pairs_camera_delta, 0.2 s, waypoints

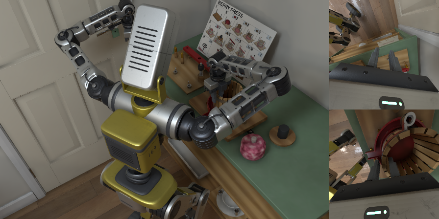R 233 -50 1516, 9 69 72, 85 -44 31, 25. L -143 -292 1613, 9 68 72, 3 -73 68, 28. Base. Camera 1198, -9 -69 -72

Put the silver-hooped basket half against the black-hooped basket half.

R: position x=+0 y=+1 z=+1 rotation rx=+0.0 ry=+0.1 rz=-0.2 grip=+3 | L: position x=+0 y=+0 z=+0 | base forward=+0 left=+0 turn_left=+0.0
